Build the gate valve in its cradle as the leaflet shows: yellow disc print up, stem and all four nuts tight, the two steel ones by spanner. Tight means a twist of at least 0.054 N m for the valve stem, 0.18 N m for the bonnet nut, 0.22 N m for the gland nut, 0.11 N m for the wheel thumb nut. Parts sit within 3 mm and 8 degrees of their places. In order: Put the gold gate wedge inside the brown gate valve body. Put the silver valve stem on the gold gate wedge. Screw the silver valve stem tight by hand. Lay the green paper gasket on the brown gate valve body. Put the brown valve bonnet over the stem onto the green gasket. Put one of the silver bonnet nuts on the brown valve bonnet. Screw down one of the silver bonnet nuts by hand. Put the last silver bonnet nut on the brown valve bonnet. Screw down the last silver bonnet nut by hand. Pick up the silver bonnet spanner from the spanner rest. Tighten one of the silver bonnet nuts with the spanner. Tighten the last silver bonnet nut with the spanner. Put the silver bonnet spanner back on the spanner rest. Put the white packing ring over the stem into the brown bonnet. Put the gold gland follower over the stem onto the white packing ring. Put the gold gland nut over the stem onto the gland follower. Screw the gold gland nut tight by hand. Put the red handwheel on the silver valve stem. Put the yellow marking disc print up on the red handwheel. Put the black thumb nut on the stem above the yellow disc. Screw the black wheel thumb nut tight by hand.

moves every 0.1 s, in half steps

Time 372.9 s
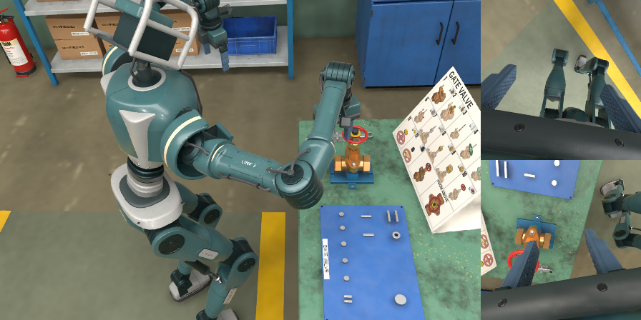C547 R545734483500600500405500468060e517697417 L461730582500600500554500416110e411694635

hold
hold
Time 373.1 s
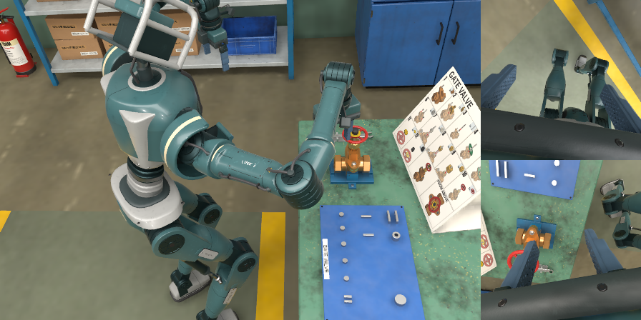C547 R545734483500600500405500468060e517697417 L461730582500600500554500416110e411694635

done
